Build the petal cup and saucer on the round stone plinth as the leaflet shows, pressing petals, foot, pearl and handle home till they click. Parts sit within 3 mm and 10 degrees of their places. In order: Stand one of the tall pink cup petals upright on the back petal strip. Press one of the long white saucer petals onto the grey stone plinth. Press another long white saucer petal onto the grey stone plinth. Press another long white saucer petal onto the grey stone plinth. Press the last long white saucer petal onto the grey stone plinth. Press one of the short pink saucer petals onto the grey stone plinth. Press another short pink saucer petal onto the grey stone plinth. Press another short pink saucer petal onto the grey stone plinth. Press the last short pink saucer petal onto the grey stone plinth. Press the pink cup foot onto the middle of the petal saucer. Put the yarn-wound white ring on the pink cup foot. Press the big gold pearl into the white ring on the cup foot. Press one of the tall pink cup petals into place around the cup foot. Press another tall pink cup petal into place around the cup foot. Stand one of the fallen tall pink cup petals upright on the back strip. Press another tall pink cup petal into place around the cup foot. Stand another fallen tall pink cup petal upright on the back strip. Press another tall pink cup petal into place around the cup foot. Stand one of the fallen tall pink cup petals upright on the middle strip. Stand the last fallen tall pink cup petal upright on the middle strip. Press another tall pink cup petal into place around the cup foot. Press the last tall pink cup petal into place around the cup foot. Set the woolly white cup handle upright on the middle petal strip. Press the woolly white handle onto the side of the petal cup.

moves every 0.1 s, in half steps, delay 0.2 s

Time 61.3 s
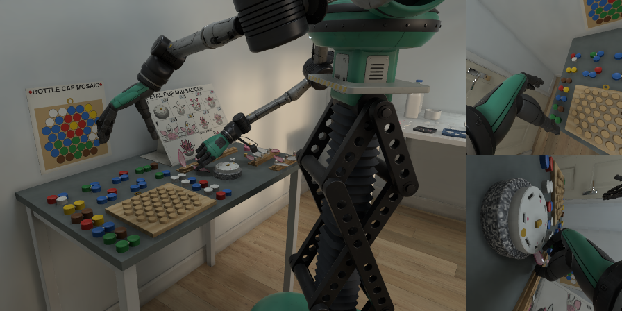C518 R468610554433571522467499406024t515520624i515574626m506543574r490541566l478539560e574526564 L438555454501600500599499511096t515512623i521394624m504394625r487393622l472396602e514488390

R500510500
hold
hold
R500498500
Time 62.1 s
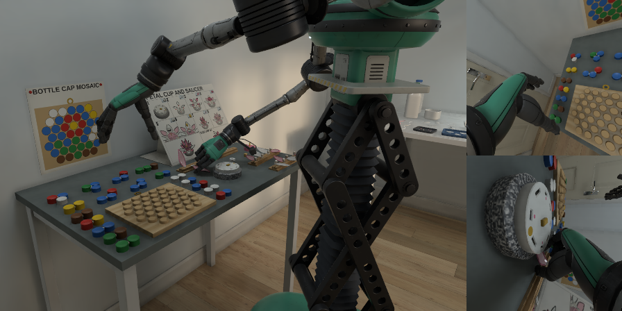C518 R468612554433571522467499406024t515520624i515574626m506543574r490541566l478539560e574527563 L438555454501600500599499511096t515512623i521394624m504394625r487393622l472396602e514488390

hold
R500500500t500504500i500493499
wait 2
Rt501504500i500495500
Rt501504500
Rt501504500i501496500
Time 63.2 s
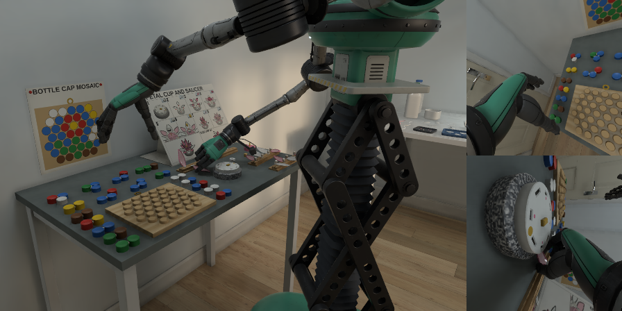C518 R468612554433571522467499406013t514525625i516564626m506543574r490541566l478539560e574527563 L438555454501600500599499511096t515512623i521394624m504394625r487393622l472396602e514488390

Rt501505499i500496499m500500497r500500497
Rm500500497l500500498
Rr500500498l500500498
hold
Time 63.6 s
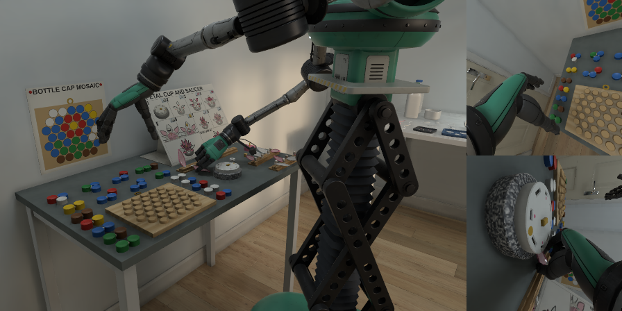C518 R468612554433571522467499406013t515526624i515564625m506544571r490541563l479540558e573527563 L438555454501600500599499511096t515512623i521394624m504394625r487393622l472396602e514488390

hold
R500496500
R500490500
R500486500
R500484500
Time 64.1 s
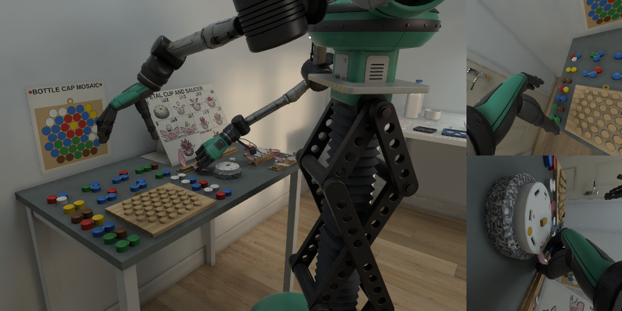C518 R468611554433571522467499406013t515526624i515564625m506544570r490541562l479540556e574527563 L438555454501600500599499511096t515512623i521394624m504394625r487393622l472396602e514488390

R502486499
R500490500
hold
hold
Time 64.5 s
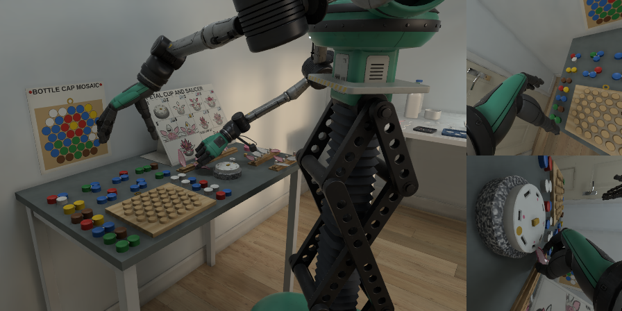C518 R468608554433571522467499406013t515526624i515564625m506544570r490541562l479540556e575525565 L438555454501600500599499511096t515512623i521394624m504394625r487393622l472396602e514488390

hold
hold
Rt500503500e494492515
Re492486525
R503496500
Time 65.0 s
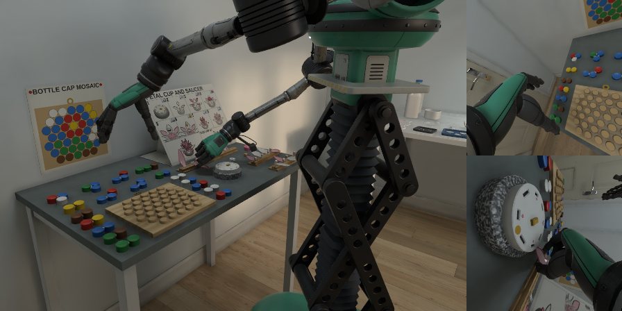C518 R468608554433571522467498406013t515526624i515564625m506544570r490541562l479540556e574525566 L438555454501600500599499511096t515512623i521394624m504394625r487393622l472396602e514488390

R504490499l500500501e499484524
R510482500r500500501
R517476499
R526474497499504498500
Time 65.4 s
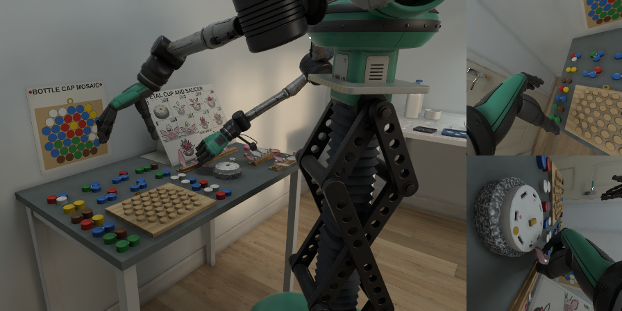C518 R469606554433571522467499406013t515526625i515564625m506544570r490541562l479540557e574521572 L438555454501600500599499511096t515512623i521394624m504394625r487393622l472396602e514488390

R530474499499510496500m500500501
R526480497495520491500
R515482493493532488500e438422579
R510486497490544485500e413416577
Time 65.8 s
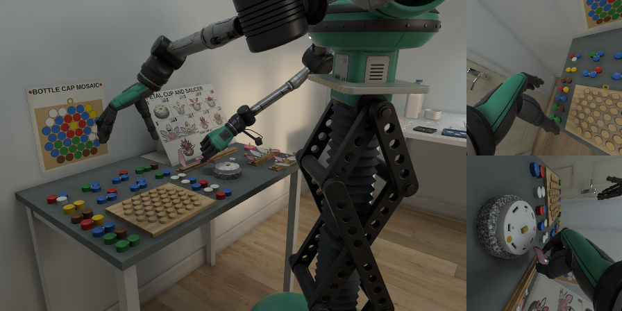C518 R474601553439574527458498409013t515526625i515564625m506544571r490541563l478540557e576514580 L438555454501600500599499511096t515512623i521394624m504394625r487393622l472396602e514488390

R511488507489554480500e425434551
R512490505487560477500
R509486505485560481500
R507484505483560483500
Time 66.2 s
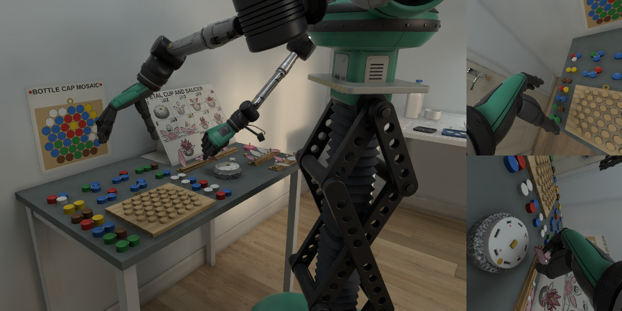C518 R476599553458583538431498428013t515526625i515564625m506544571r490541563l478540557e562501591 L438555454501600500599499511096t515512623i521394624m504394625r487393622l472396602e514488390

R501484507480560485500
R494484508478560489500
R490486510477560491500
R489488512476560493500
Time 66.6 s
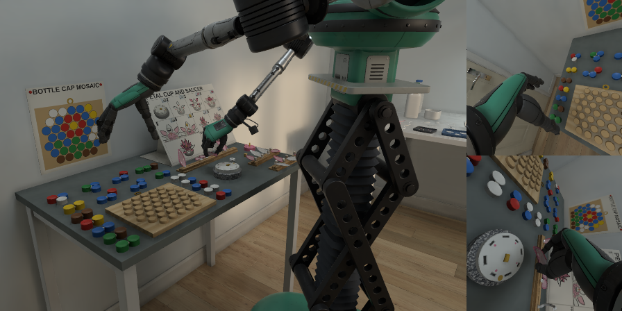C518 R478597555484591538407498463013t515526625i515564625m506544571r490541563l478540557e561501590 L438555454501600500599499511096t515512623i521394624m504394625r487393622l472396602e514488390

R485488513476560496500
R486490511476560499500
R485492513477560501500
R487494513477560503500e505526481
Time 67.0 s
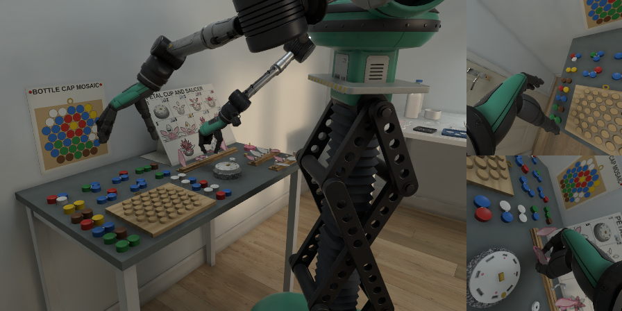C518 R476594557501598522401499511013t515526625i515564625m506544571r490541563l478540557e562505588 L438555454501600500599499511096t515512623i521394624m504394625r487393622l472396602e514488390

R487494513478560508500e506526479
R487494513479560509500
R488496510479560512500
R488496510480560514500
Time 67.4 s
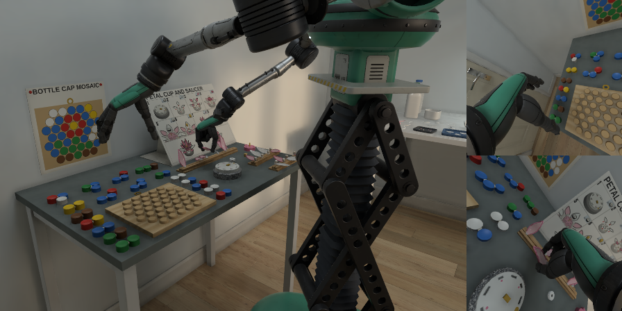C518 R474594559503600506411499547013t515526625i515564625m506544571r490541563l478540557e563511584 L438555454501600500599499511096t515512623i521394624m504394625r487393622l472396602e514488390

R488496510483560517500
R488496510484558518500
R489498509485558520500e510536458
R489498509488560520500e504536455
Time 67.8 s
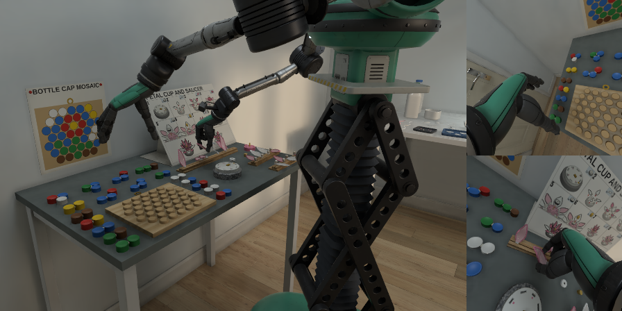C518 R472593560491599494439500579013t515526625i515564625m506544571r490541563l478540557e567519576 L438555454501600500599499511096t515512623i521394624m504394625r487393622l472396602e514488390

R488498507491560523500e501538448
R488498505493560524500e499536442
R488500505495560525500e493534441
R488500505498560525500e486532439
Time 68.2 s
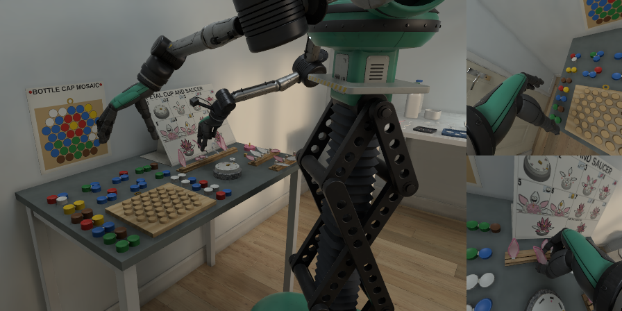C518 R469593562473596494477500597013t515526625i515564625m506544571r490541563l478540557e567526566 L438555454501600500599499511096t515512623i521394624m504394625r487393622l472396602e514488390

R488502505500560526500e479532437
R485500504503560526500e468528436
R484500506506560523500
R483500504508558522500
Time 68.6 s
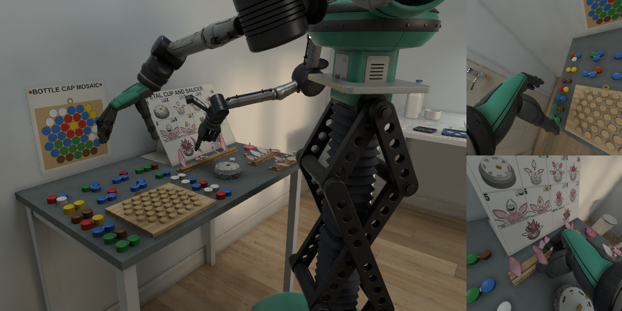C518 R466593564456590508519500598013t515526625i515564625m506544571r490541563l478540557e563532553 L438555454501600500599499511096t515512623i521394624m504394625r487393622l472396602e514488390

R484502503509552521500
R484506503508542516500
R481510508506530511500e447496476
R482514510504520507500e454492491
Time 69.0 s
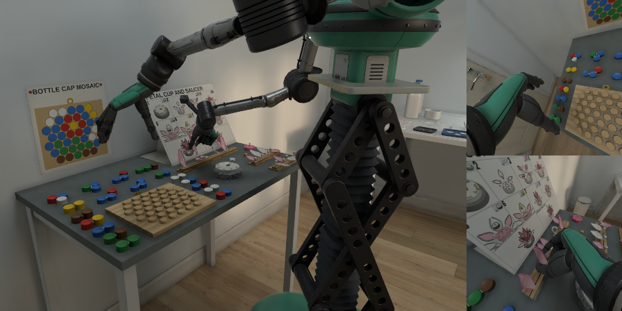C518 R463594565451582531553500585013t515526625i515564625m506544571r490541563l478540557e553535541 L438555454501600500599499511096t515512623i521394624m504394625r487393622l472396602e514488390

R488520507e471494496
R498522501e486498496
R500514500
R500506500
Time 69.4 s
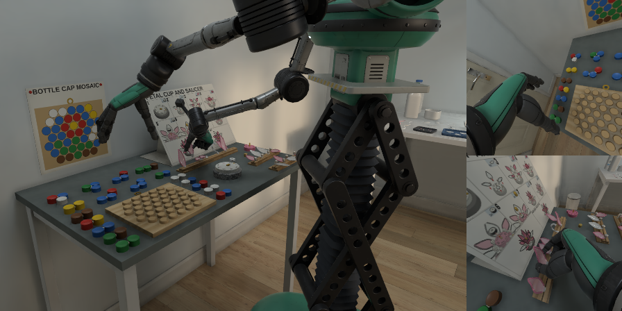C518 R460598566452580536561500580013t515526625i515564625m506544571r490541563l478540557e547533540 L438555454501600500599499511096t515512623i521394624m504394625r487393622l472396602e514488390

hold
hold
hold
R507504502498502501500
R514508501
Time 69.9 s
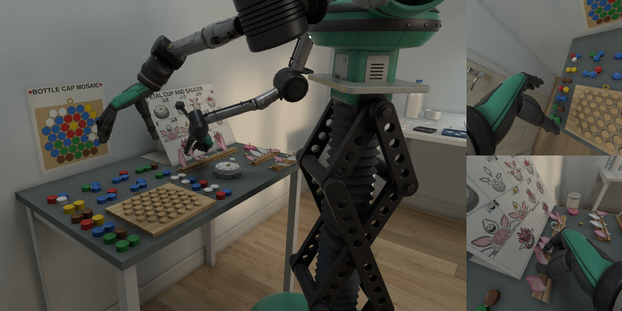C518 R460598566452580536560501580013t515526625i515564625m506544571r490541563l478540557e547533539 L438555454501600500599499511096t515512623i521394624m504394625r487393622l472396602e514488390

R516512500498504504500
R511510501
R507508502498502501500
R503506500
